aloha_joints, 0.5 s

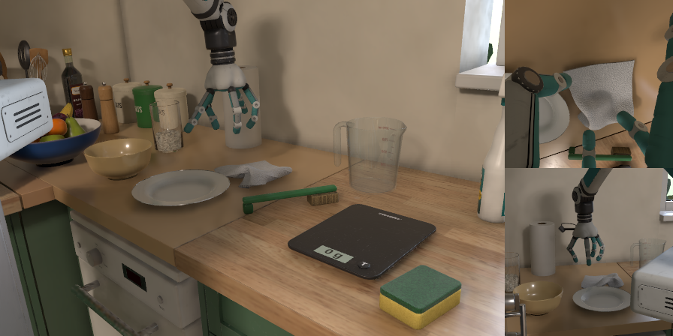R joints 31 54 74 -4 52 97, 611 -346 122, -4 -5 -100, -57 -82 6, 76, tips 0 -46 146, 113 -37 129, 28 37 147, -27 38 147, -113 -37 129. Torso joints 863. Camera -507 -408 390, 95 1 -32, -1 -100 -5
[0.537, 0.949, 1.291, -0.078, 0.912, 1.691, 0.48, 0.000, -0.046, 0.146, 0.113, -0.037, 0.129, 0.028, 0.037, 0.147, -0.027, 0.038, 0.147, -0.113, -0.037, 0.129, 0.863]

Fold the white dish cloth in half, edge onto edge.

[0.512, 1.064, 1.125, -0.067, 0.980, 2.072, 0.48, 0.000, -0.046, 0.147, 0.112, -0.036, 0.130, 0.028, 0.037, 0.147, -0.028, 0.038, 0.147, -0.113, -0.036, 0.129, 0.863]
